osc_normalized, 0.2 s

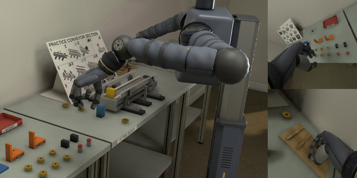R 451 -709 13, 0 1 -100, 100 -9 0, 3, tips 17 33 107, 18 58 108, 6 45 65, -10 42 58, -22 41 52. L 392 431 222, 0 0 -100, -100 -9 0, 21, tips 15 -28 125, 24 -65 125, 6 -64 125, -10 -40 66, -21 -39 60. Base. Camera 135 1534 684, 10 -94 -33, -99 -13 7

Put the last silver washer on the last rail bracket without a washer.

[-0.013, 0.028, 0.113, 0.000, 0.000, 0.021, 1.00, 0.005, -0.011, 0.004, 0.004, 0.011, 0.005, 0.000, -0.007, 0.010, 0.000, -0.001, 0.007, -0.002, 0.000, 0.007, 0.000, 0.000, 0.000, 0.000, 0.000, 0.000, 0.56, 0.000, 0.000, 0.000, 0.000, 0.000, 0.000, 0.000, 0.000, 0.000, 0.000, 0.000, 0.000, 0.000, 0.000, 0.000, 0.000, 0.000, 0.000]
